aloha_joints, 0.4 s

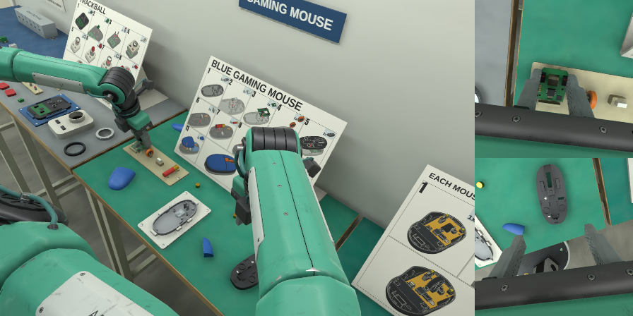R joints 45 115 -47 131 -76 79 -126, 319 -505 952, 0 0 -100, -54 -84 0, 78. L joints 82 11 -91 90 -109 80 -120, 597 -73 827, 22 -9 -97, -36 -93 0, 33. Torso joints 544. Camera -54 -566 1478, 71 21 -67, 35 -94 7
[1.438, 0.193, -1.594, 1.579, -1.909, 1.397, -2.096, 0.30, 0.787, 2.012, -0.815, 2.285, -1.325, 1.382, -2.202, 0.71, 0.544]

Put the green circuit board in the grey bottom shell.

[1.467, 0.183, -1.569, 1.571, -1.856, 1.437, -2.106, 0.28, 0.787, 2.013, -0.816, 2.286, -1.325, 1.381, -2.202, 0.71, 0.544]
